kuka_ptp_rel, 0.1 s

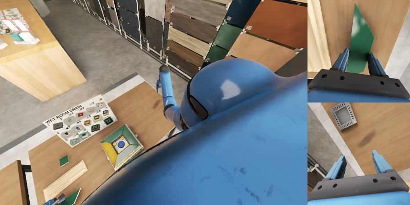R joints 35 25 84 0 -109 -19, 487 -500 220, -1 0 -100, 28 96 0, 74. L joints 52 6 78 0 -83 32, 316 518 37, 0 0 -100, -100 10 0, 54. Torso joints 845. Base. Camera 84 -45 941, 41 -36 -84, -66 -75 0

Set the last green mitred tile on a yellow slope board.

R: PTP_REL {A1 -0.05, A2 0.00, A3 0.01, A4 -0.02, A5 -0.01, A6 0.04}
L: PTP_REL {A1 0.01, A2 -0.21, A3 1.34, A4 0.00, A5 -1.15, A6 0.00}
L: GRIP(44.2)
